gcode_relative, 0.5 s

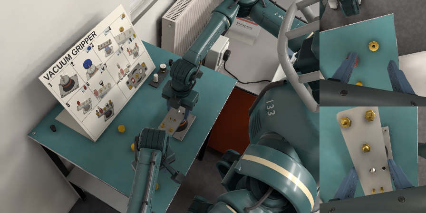R 378 26 83, 0 0 -100, -99 -11 0, 56. L 302 267 107, -1 0 -100, 34 94 0, 60. Base. Camera 121 498 892, 33 -46 -82, -81 -59 1

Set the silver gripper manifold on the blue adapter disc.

T1 G91 G1 X-0.2 Y0.1 Z-2.6 A0.0 B0.0 C0.0 S71.7
